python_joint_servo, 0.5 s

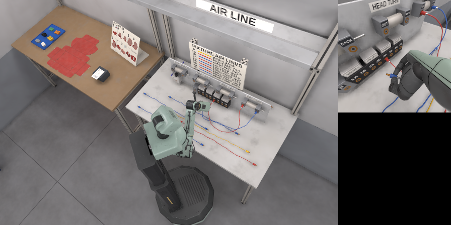R joints -58 10 118 -20 -98 91, 414 432 103, 2 58 -81, 86 -43 -28, 0, tips 23 41 128, 25 67 131, 8 54 76, -13 52 68. Torso joints 698. Base. Camera 40 -617 1925, 4 51 -86, 93 -33 -15
arm.servo_j([-1.008, 0.169, 2.056, -0.352, -1.707, 1.594])
arm.gripper.move(0.000)
arm.move_thumb(0.023, 0.041, 0.128)
arm.move_index(0.025, 0.067, 0.131)
arm.move_middle(0.008, 0.054, 0.076)
arm.move_ring(-0.013, 0.052, 0.068)
torso.move(0.698)
base.move(0.000, 0.000, 0.000)

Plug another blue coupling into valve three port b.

arm.servo_j([-0.917, 0.188, 1.987, -0.344, -1.773, 1.819])
arm.move_thumb(0.024, 0.046, 0.126)
arm.move_index(0.026, 0.062, 0.129)
arm.move_middle(0.008, 0.054, 0.075)
arm.move_ring(-0.013, 0.052, 0.067)
